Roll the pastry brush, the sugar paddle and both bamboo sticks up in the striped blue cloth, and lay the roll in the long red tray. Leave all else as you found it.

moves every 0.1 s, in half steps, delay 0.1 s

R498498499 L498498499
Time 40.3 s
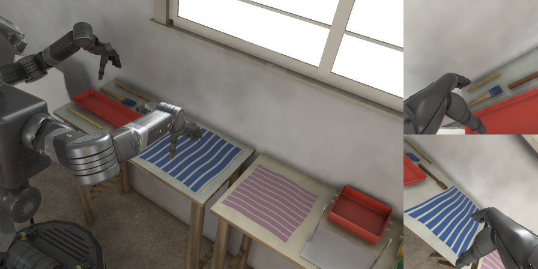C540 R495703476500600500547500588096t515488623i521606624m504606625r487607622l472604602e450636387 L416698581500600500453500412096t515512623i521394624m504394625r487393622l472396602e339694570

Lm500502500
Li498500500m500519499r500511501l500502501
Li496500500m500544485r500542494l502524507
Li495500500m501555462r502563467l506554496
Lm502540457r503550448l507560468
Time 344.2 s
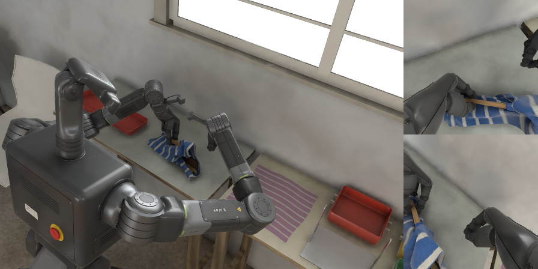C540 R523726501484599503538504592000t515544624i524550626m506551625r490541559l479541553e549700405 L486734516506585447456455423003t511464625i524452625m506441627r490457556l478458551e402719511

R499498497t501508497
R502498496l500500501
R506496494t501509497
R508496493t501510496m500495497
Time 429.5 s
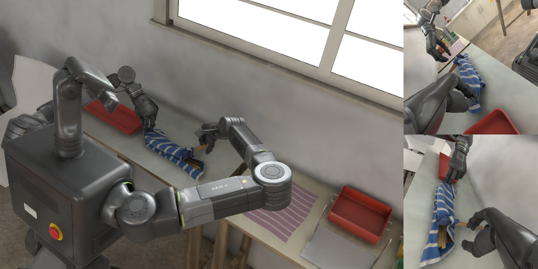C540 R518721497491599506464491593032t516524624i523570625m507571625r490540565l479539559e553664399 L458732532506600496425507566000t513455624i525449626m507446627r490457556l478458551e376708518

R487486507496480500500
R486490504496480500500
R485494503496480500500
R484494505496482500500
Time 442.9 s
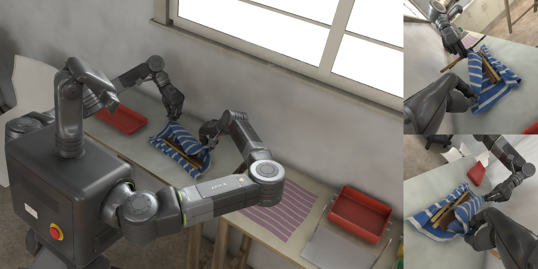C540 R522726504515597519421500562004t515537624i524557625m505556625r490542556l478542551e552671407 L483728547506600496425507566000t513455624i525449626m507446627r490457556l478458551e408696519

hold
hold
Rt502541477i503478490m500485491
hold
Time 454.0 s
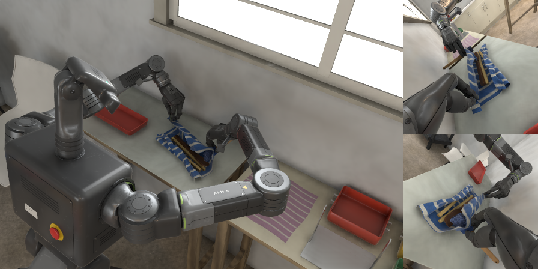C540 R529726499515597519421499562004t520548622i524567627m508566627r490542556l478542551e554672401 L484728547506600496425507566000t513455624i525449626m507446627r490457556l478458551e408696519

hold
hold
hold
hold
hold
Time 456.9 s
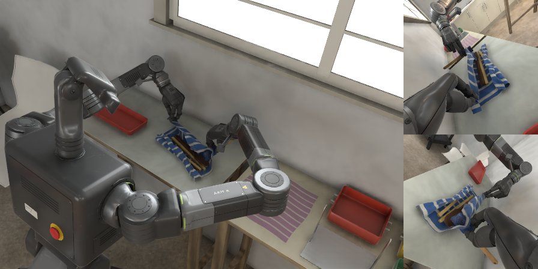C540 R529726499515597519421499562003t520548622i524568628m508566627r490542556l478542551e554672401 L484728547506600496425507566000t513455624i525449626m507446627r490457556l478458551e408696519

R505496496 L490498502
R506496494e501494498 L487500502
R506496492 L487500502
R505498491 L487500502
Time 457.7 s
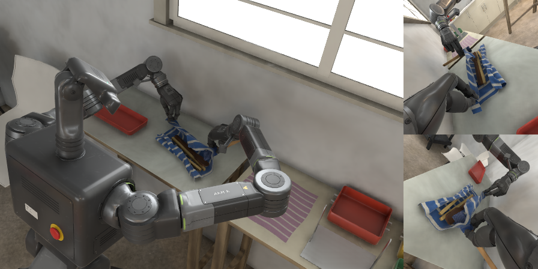C540 R531726498514597520421499562003t522550622i524570628m508565627r490542556l478542551e554672400 L482728547506600496425508566000t513455624i525449626m507445627r490457556l478458551e405697520

L486500506
R509498491 L488500505
R509498491 L486500504
R510498490 L486500506
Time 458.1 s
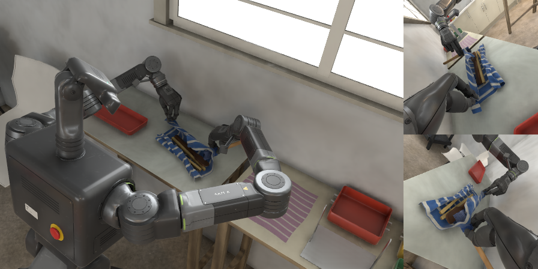C540 R532726498514597520422499562003t523550621i524571628m508565627r490542556l478542551e554672399 L481728547506600495425508566000t513455624i525449626m507445627r490457556l478458551e404698520

L486500506
R507498490 L487500507501498503500
hold
hold
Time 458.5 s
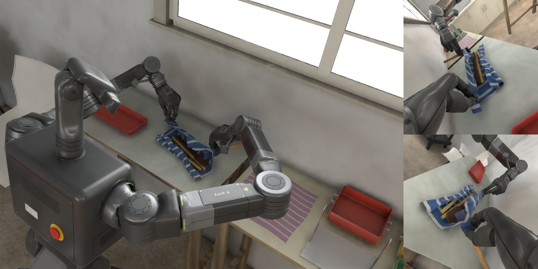C540 R532726497514597520422499562002t524551621i523572628m508564627r490542556l478542551e554672399 L480729547506600495425508566000t513455624i525449626m507445627r490457556l478458551e404698520

hold
L490498506
hold
R506500494
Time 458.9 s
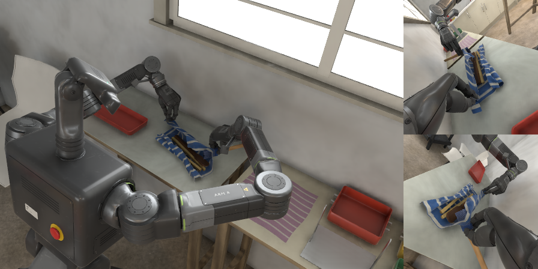C540 R532726497514597520422499562002t525551621i523572628m507563627r490542556l478542551e554672398 L480729547506600495425508566000t513455624i525449626m507445627r490457556l478458551e404698520

Rm499494498
Rt497525484i499482496
hold
hold
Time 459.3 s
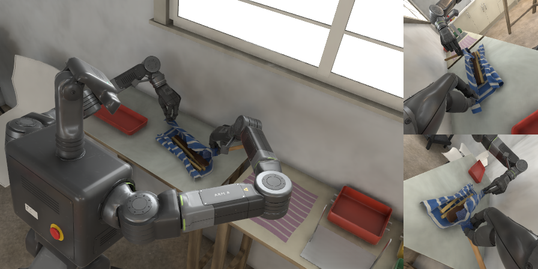C540 R532726497514597520422499562001t525552621i523574628m507563627r490542556l478542551e554672398 L480728547506600495425508566000t513455624i525449626m507445627r490457556l478458551e404698520

hold
hold
hold
hold
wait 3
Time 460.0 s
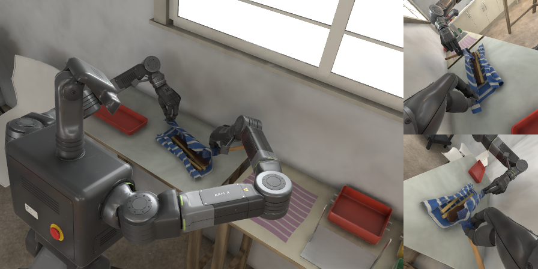C540 R532726497514597520422499562001t525553620i522575628m507564627r490542556l478542551e554672398 L480728547506600495425507566000t513455624i525449626m507445627r490457556l478458551e404698520

hold
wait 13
L488498505
L486498506
L486500506
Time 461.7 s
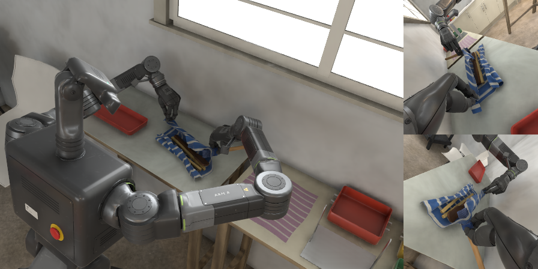C540 R533726497514597520422499562001t525553620i523575628m507564627r490542556l478542551e554672398 L479728547506600495425507566000t513455624i525449626m507445627r490457556l478458551e404698520

L486500506
L486500506
L484498505
L484498505
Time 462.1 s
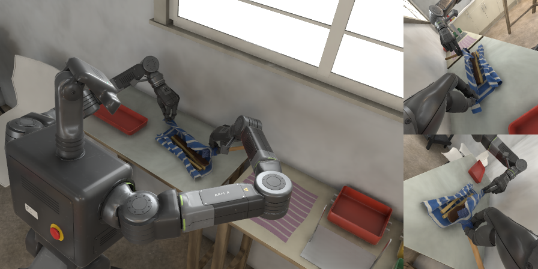C540 R532726497514597520422499562001t525554620i522576628m507564627r490542556l478542551e554672398 L478729547506600495425508566000t513455624i525449626m507445627r490457556l478458551e403699520

L486498506
L486498506
L485498508
L485498508
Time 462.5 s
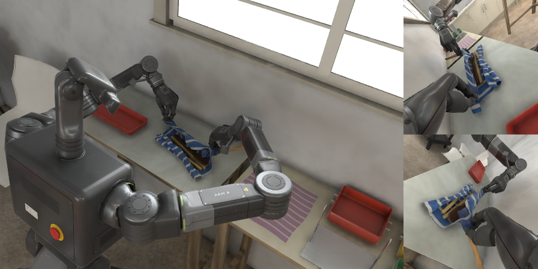C540 R532726497514597520422499562001t526555620i522576628m507564627r490542556l478542551e554672398 L477728547506600495425508566000t513455624i525449626m507445627r490457556l478458551e401699520

L485500508
L485500508
L483500507
L483498507
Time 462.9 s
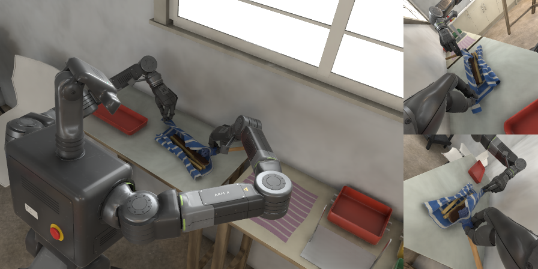C540 R532726497514597520422499562000t526555619i522577628m507564627r490542556l478542551e554672398 L476728547506600495425508566000t513455624i525449626m507445627r490457556l478458551e401699520

hold
hold
hold
hold
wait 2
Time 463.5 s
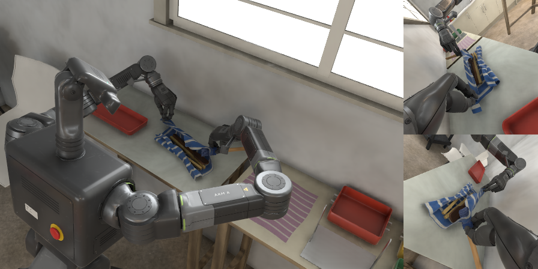C540 R532726497514597520422499562000t526556619i522577628m507564627r490542556l478542551e554672399 L476728547506600495425508566000t513455624i525449626m507445627r490457556l478458551e400699520

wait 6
R506500494499496497500
R505500496499494497500
R502500496497492496500
R498500499497492496500 L492500507
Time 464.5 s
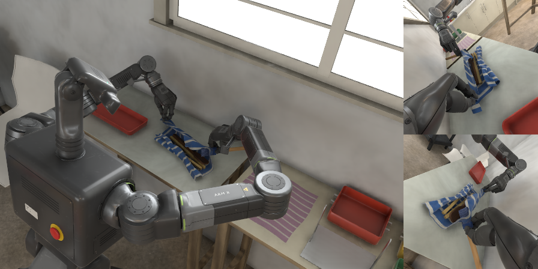C540 R532726498514597520421499561000t526556619i522577628m507564627r490542556l478542551e554672399 L476728547506600495425508566000t513455624i525449626m507445627r490457556l478458551e400699520

R497500501497490496500
R496500503496490495500
R495498502496488495500 L494498503
R495498502496488495500 L495498504
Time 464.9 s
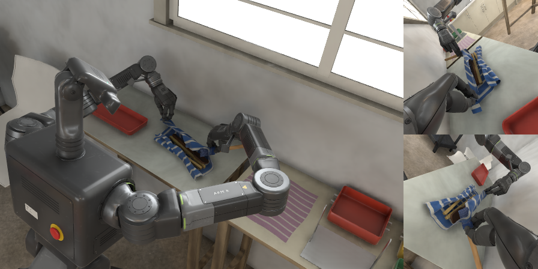C540 R531726499515597520417501556000t526556619i522577628m507564627r490542556l478542551e554673401 L476729547506600495425508566000t513455624i525449626m507445627r490457556l478458551e400699520

R495500502497488496500 L496498503
R495500502497488496500 L496498503
R495500502497488496500 L497498501
R497498501497488496500 L497498501
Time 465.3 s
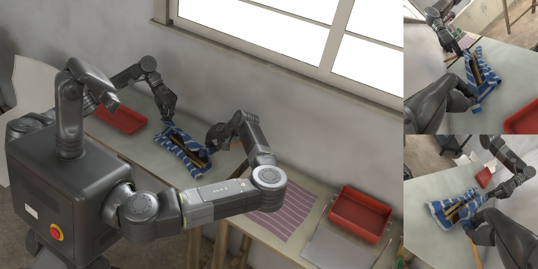C540 R529726500515597520413503550000t526556619i522577628m507564627r490542556l478542551e553673404 L476729547506600495425507566000t513455624i525449626m507445627r490457556l478458551e400699520

R497498501497488496500 L497498501
R498498499497488496500 L497498501
R497498501497488496500 L497498501
R497498501497488496500 L498498499
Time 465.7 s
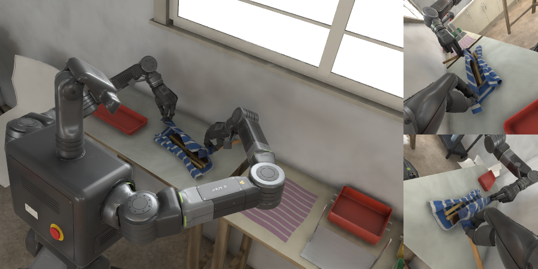C540 R528727501515597519410505543000t526555619i522577628m507564627r490542556l478542551e552673407 L477729547505600495425507566000t513455624i525449626m507445627r490457556l478458551e401699520

R496498500496488498500
R496498500496488498500e493496517 L498498499e499492502
R498498499497488496500e494494515 L498498499502498501500
R497496501499488497500e494496515 L498496499
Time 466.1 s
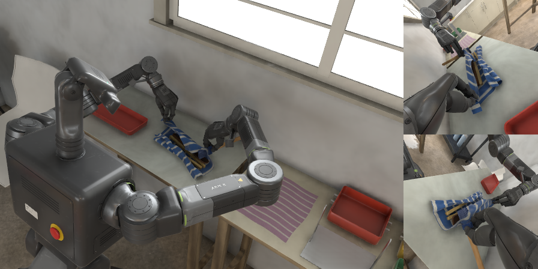C540 R528727501514597519407507536000t526555619i523576628m507564627r490542556l478542551e551673410 L477729547505600495425507565000t513455624i525449626m507445627r490457556l478458551e401699520

R496496500499488497500i500481497 L498498499
R496496500497488496500 L500498500
R496498498497488496500
R497498501497488496500 L498498499
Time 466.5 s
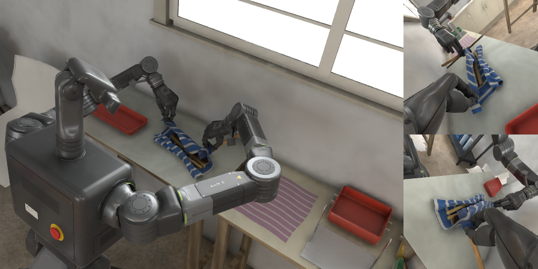C540 R527727502515597519405509529000t526555619i523576628m507564627r490542556l478542551e550673412 L478729547505600496424507565000t513455624i525449626m507446627r490457556l478458551e400699521

R497498501497488496500 L498498499
R496498500497488496500 L499498497
R496498500499488497500
R497498501499488497500 L501496498
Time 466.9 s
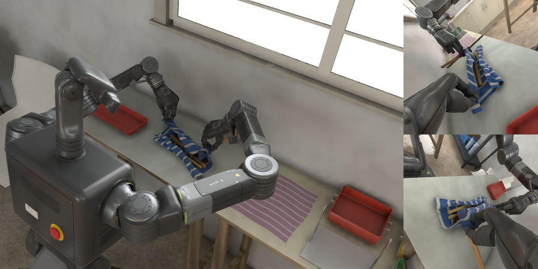C540 R527727502515597519403511522000t526555619i523576628m507564627r490542556l478542551e549673414 L478729546505600496424506565000t513455624i525449626m507446627r490457556l478458551e401699520

R497498501497488496500
R495498502496488498500
R496498503497490496500 L498498499
R495498502499490497500 L499498497
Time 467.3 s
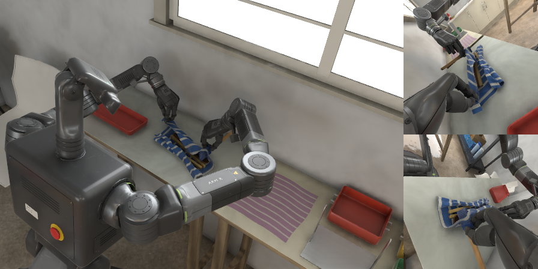C540 R526727503515597519402512514000t526555619i523576628m507564627r490542556l478542551e548673417 L478729546505600496424506565000t513455624i525449626m507446627r490457556l478458551e401699520

R497496501499490497500
R497496501498490499500 L501498498
R498496499498492499500
R498498499
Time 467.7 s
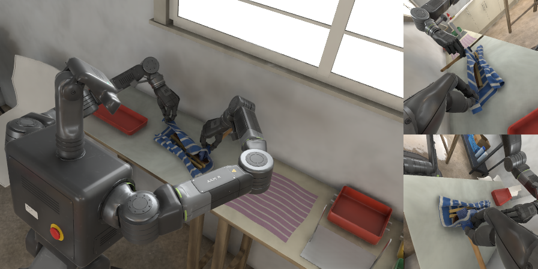C540 R526727504515597519401513508000t526555619i523576628m507565627r490542556l478542551e546673419 L479729546505600496424506565000t513455624i525449626m507446627r490457556l478458551e401699520

R498498499499496497500
L497496496
hold
hold
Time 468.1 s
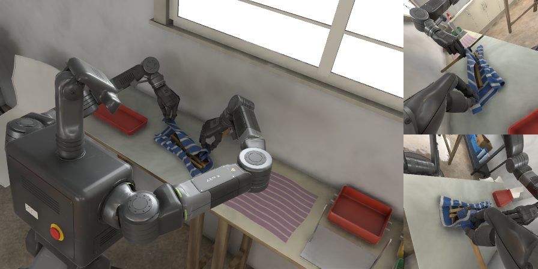C540 R525727504515597519401514505001t526555619i523576628m507565627r490542556l478542551e546673421 L479729546505600496424506565000t513455624i525449626m507446627r490457556l478458551e401699520

hold
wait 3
Rm501511501
Rm501510500
Rm502509499
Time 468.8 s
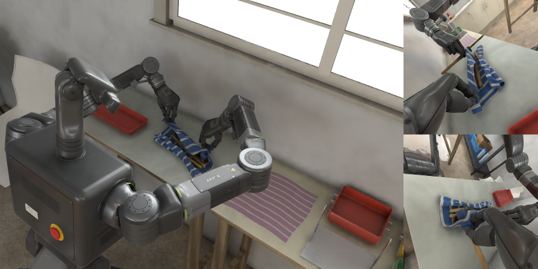C540 R525727504515597519401514506003t523555619i524576628m507571628r490542556l478542551e546673421 L479729546505600496424506565000t513455624i525449626m507446627r490457556l478458551e401699520

R500496496500500500500t502520486i498481497m502509498
Rm502509498
Rt505519487m501508499 L498498499
R499498497t506518487m499500501
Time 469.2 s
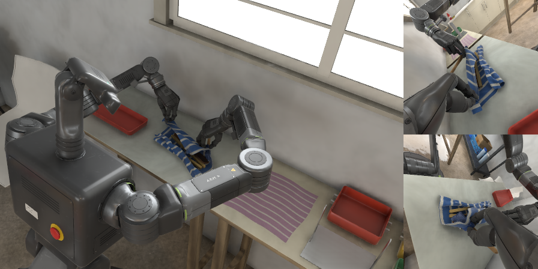C540 R525727504515597519401514506007t519557618i524576628m509583626r490542556l478542551e546673420 L479729546505600496424506565000t513455624i525449626m507446627r490457556l478458551e401699520

hold
hold
hold
hold
Ri497498499m500498501
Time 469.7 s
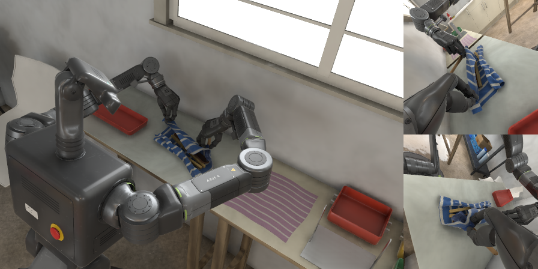C540 R525727504515597519401514506007t520557618i524576628m508581627r490542556l478542551e546673420 L479729546505600496424506565000t513455624i525449626m507446627r490457556l478458551e401699520

Ri497487498
Rt504516489
Rt503512492
Ri498485498
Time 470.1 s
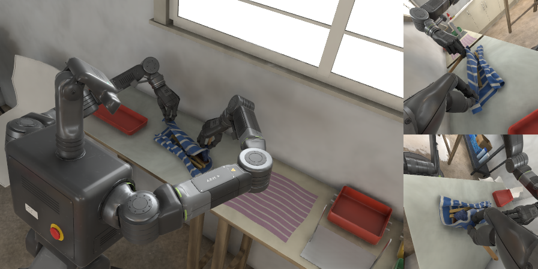C540 R525727504515597519401514506004t521561616i522580628m508580628r490542556l478542551e546673420 L479729546505600496424506565000t513455624i525449626m507446627r490457556l478458551e401699520

Rt502512491i498486498
Ri498487498
hold
hold
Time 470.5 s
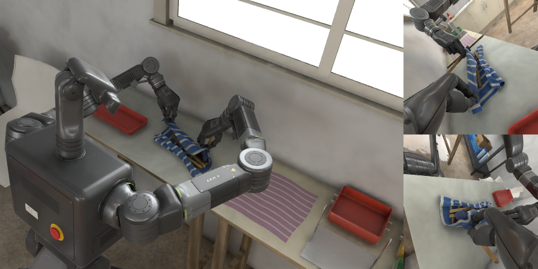C540 R525727504515597519401514506004t521561616i521580627m508580628r490542556l478542551e546673420 L479729546505600496424506565000t513455624i525449626m507446627r490457556l478458551e401699520

hold
R495498502t494479508i503513498m498488497r500498510l501497509
R488500505
R485500508i503510499m499494498
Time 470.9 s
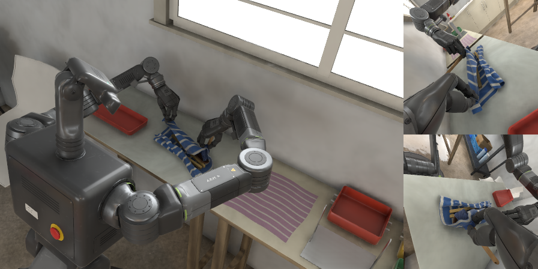C540 R525727504515597519401514506006t520559617i521581627m507578628r490542558l479541553e546673421 L479729546505600496424506565000t513455624i525449626m507446627r490457556l478458551e401699520

R484500509t499505498i501495500m500494497r500500501l500500501
R484500509t503524489i499484500m500489495r500500497l500500498
R485502508t499496501i500500499m500498500r500500501l499500500
R491500504t499490505i500501500m500499503l500500501
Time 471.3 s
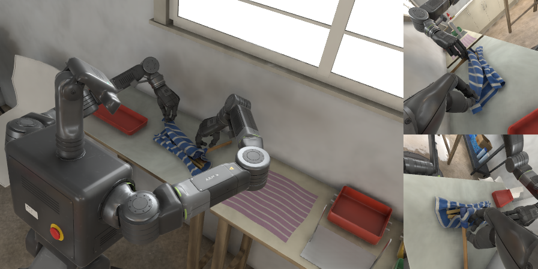C540 R522727506515597519401514505007t516552620i523583626m506565623r490540565l479539559e544673423 L479729546505600496424506565000t513455624i525449626m507446627r490457556l478458551e401699520

Ri501498500m500500503r500500502
Rt499497502i500495500m500496501
R499498497i500496500m500494500
Rt500501500i500495500m500494500
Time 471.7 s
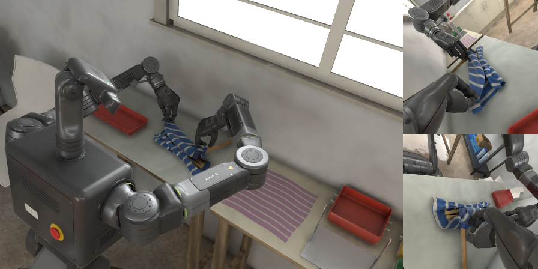C540 R521727507515597519401514506015t515542624i524581626m506563626r490540566l479539560e544674424 L479729546505600496424506565000t513455624i525449626m507446627r490457556l478458551e401699520

Rm500494500
Ri500495500m500494500
Ri500494500m500494500
Ri500494500m500495500
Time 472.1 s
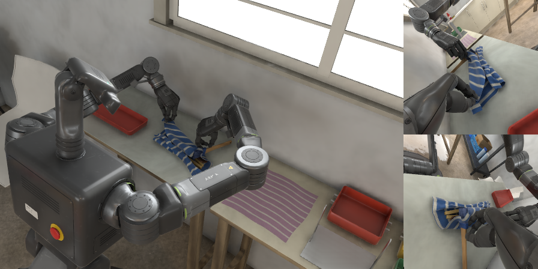C540 R521728507515597519401514506008t515543624i524576626m506555626r490540566l479539560e544674423 L479729546505600496424506565000t513455624i525449626m507446627r490457556l478458551e401699520

Rt500498500i500494500
Rt500499500i500494500m500498499
Ri500494500
Ri500494500
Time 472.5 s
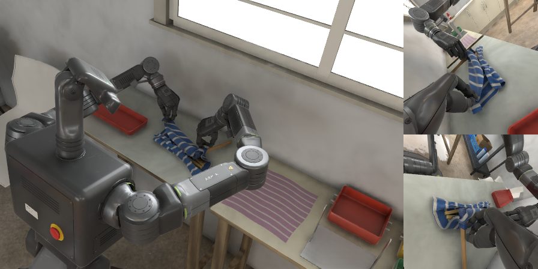C540 R521728507515597519401514506004t515541625i524569626m506552626r490540566l479539560e544674423 L479729546505600496424506565000t513455624i525449626m507446627r490457556l478458551e401699520

Ri500493500
Ri500493500
Ri500493499
Ri500493499
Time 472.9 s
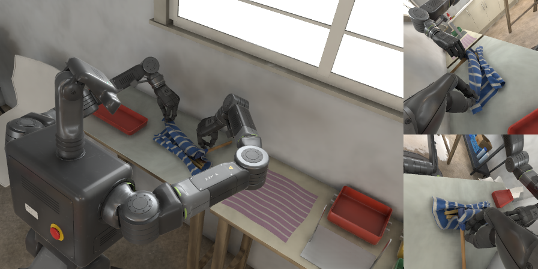C540 R521728507515597519401514506000t515541625i524561626m506551626r490540566l479539560e544674423 L479729546505600496424506565000t513455624i525449626m507446627r490457556l478458551e401699520

Ri500493500
Ri500495500
Rt500506498i499497499m500497499
Rt502521491i497491495m499490494r500500498l500500498
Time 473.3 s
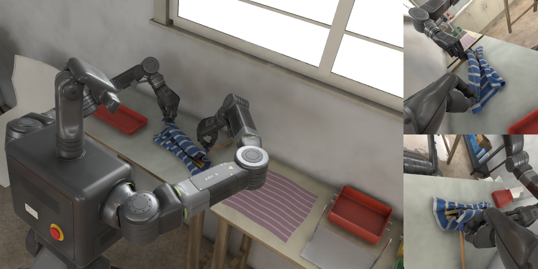C540 R521728507515597519401514506000t515541625i524554626m507552626r490540566l479539560e544674423 L479729546505600496424506565000t513455624i525449626m507446627r490457556l478458551e401699520

Rt504535481i496485492m498483489r500500497
Rt505538476i496482490m497481487r500500497l501500497
Rt505536477i496482491r500500497l501501497
Rt505534478m498483489r500500497
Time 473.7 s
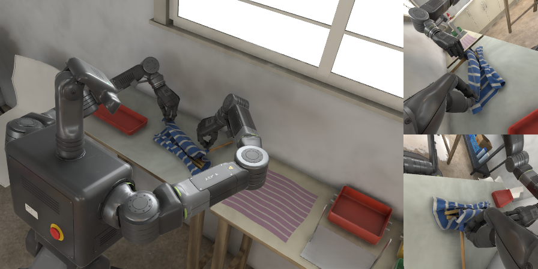C540 R521728507515597519401514506000t515547623i523552625m506549624r490540564l479539557e544674423 L479729546505600496424506565000t513455624i525449626m507446627r490457556l478458551e401699520

Rt505533479r500500497l500500498
Rt505533479r500500497l500500498
Rl500500498
Rr500501497l500501498
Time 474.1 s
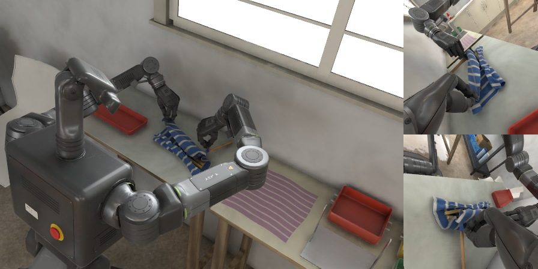C540 R521728507515597519401514506000t516548622i524552625m506549624r491540560l479540554e544674423 L479729546505600496424506565000t513455624i525449626m507446627r490457556l478458551e401699520

Rl500501498
hold
Rr499501499l500501499
Rr499501499
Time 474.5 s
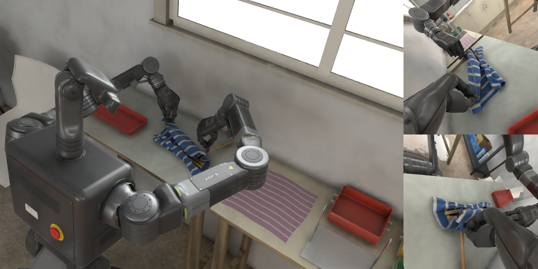C540 R521728507515597519401514506000t516549622i524552625m506549624r491541557l479541552e544674423 L479729546505600496424506565000t513455624i525449626m507446627r490457556l478458551e401699520

Rr499501499l500501499
Rr500501499
Rr500501499
hold
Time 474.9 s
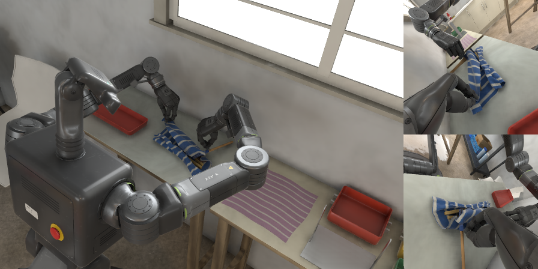C540 R521728507515597519401514506000t516549622i524552625m506549624r490542556l478542551e544674423 L479729546505600496424506565000t513455624i525449626m507446627r490457556l478458551e401699520

hold
hold
hold
hold
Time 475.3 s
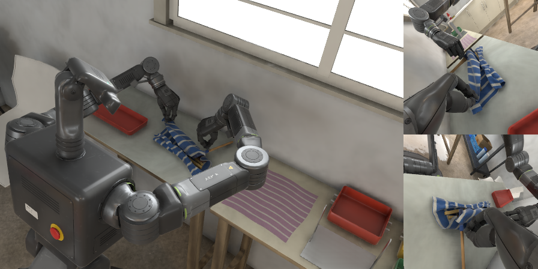C540 R521728507515597519401514506000t516549622i524552625m506549624r490543556l478542551e544674423 L479729546505600496424506565000t513455624i525449626m507446627r490457556l478458551e401699520

hold
hold
hold
hold
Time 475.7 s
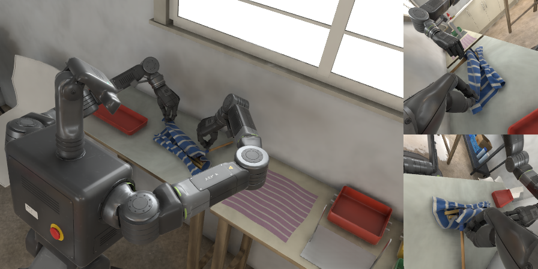C540 R521728507515597519401514506000t516549622i524552625m506549624r490543556l478542551e544674423 L479729546505600496424506565000t513455624i525449626m507446627r490457556l478458551e401699520

hold
hold
hold
hold
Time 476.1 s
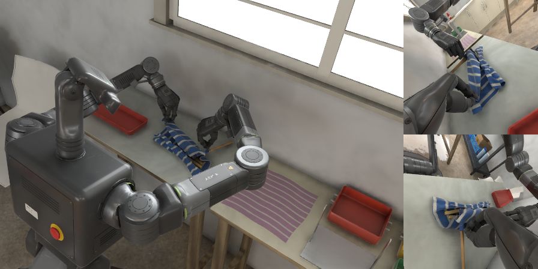C540 R521728507515597519401514506000t516549622i524552625m506549624r490543556l478542551e544674423 L479729546505600496424506565000t513455624i525449626m507446627r490457556l478458551e401699520

hold
hold
hold
hold
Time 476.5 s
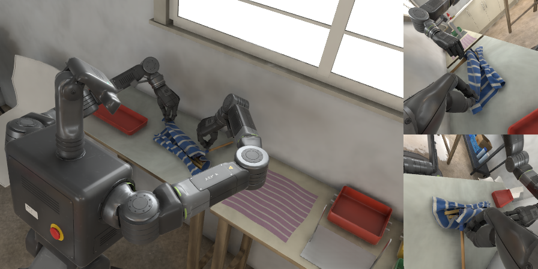C540 R521728507515597519401514506000t516549622i524552625m506549624r490543556l478542551e544674423 L479729546505600496424506565000t513455624i525449626m507446627r490457556l478458551e401699520

hold
hold
hold
hold
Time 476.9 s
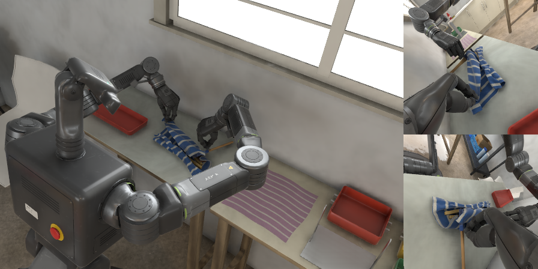C540 R521728507515597519401514506000t516549622i524552625m506549624r490543556l478542551e544674423 L479729546505600496424506565000t513455624i525449626m507446627r490457556l478458551e401699520

hold
hold
hold
hold
hold
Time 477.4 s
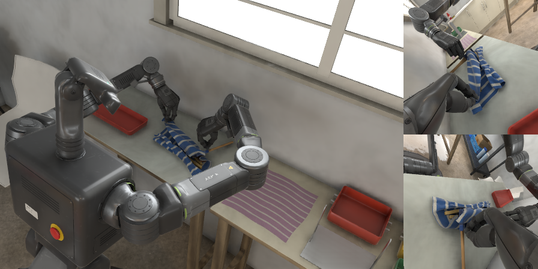C540 R521728507515597519401514506000t516549622i524552625m506549624r490543556l478542551e544674423 L479729546505600496424506565000t513455624i525449626m507446627r490457556l478458551e401699520

hold
hold
hold
hold
